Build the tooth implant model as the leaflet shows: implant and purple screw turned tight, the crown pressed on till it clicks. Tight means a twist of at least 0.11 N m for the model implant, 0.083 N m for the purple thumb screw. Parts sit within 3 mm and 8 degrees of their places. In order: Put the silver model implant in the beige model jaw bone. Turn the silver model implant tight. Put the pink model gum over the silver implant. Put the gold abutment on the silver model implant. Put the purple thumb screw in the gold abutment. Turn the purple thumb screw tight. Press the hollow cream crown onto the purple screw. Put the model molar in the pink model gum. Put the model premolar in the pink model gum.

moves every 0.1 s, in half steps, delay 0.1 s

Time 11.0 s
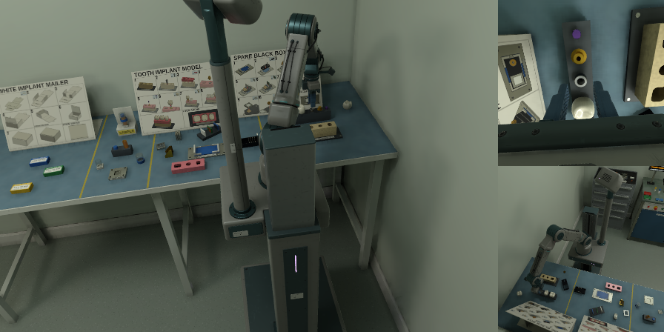C538 R549736649500600500512500401034e532621582

R498526499
R500520500
R500514500
R500508500
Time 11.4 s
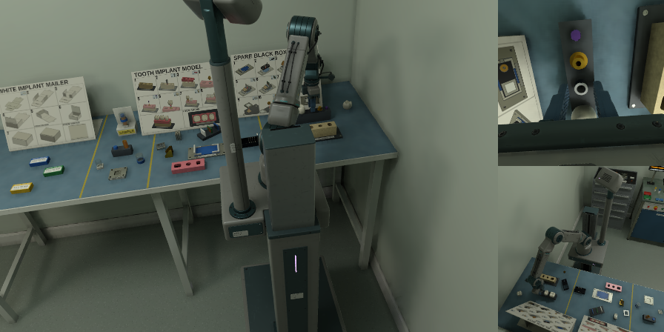C538 R549742649500600500511500401034e532624584

R500504500
R500502500
R500500500500500500478
R500500500
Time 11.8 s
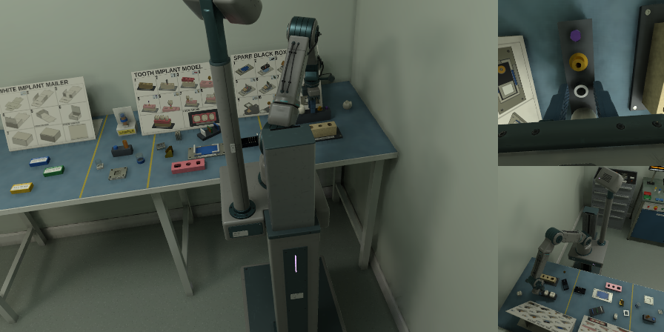C538 R549743649500600500511500401034e533625585

hold
hold
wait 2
R500484500500500500490
R500466500
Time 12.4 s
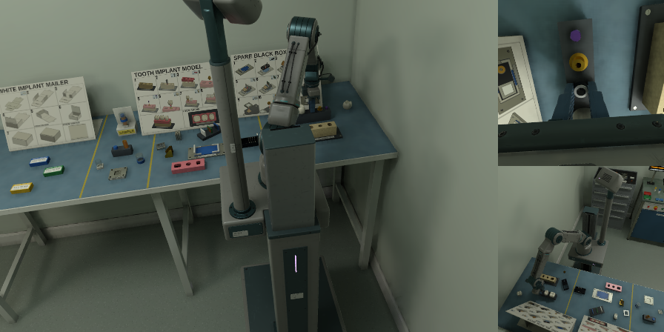C538 R549743649500600500511500401019e533625585

R498452499
R498448499
R501454496500498500500
R503462487500494500500
